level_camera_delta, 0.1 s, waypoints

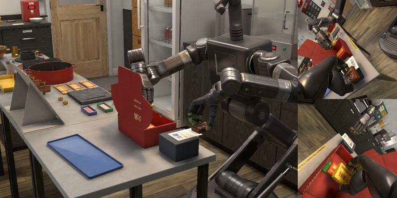R -29 553 1596, -19 98 -11, 52 0 -86, 46, tips 15 13 125, 21 74 126, 5 74 125, -12 70 122, -28 81 109. L 197 552 1358, -19 97 -12, 52 0 -86, 40, tips 15 -17 125, 21 -72 126, 4 -72 125, -12 -67 122, -28 -69 109. Base. Camera 1443, 0 31 95, 100 1 0

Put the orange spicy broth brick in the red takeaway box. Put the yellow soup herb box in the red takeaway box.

R507521464499500500485t501519498i500489498m499495499r501498500l500501500 L500500500500500500485t501486498i500508499m501505498r500500500l500500500 B500500500
